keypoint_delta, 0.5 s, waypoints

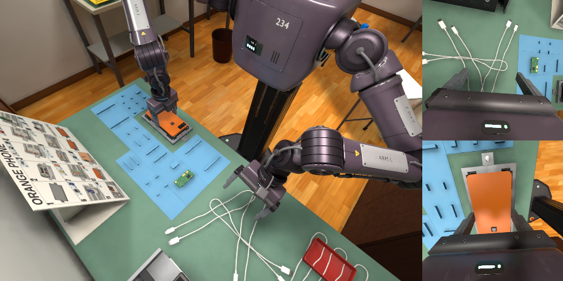R -146 680 559, 0 100 0, 68 0 74, 81. L 122 593 195, -38 91 -18, -70 -15 70, 110. Base. Camera 719, 5 83 55, 100 -6 0

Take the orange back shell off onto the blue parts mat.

R500489500507501509495499495 L500500500500501501500500500 B500500500
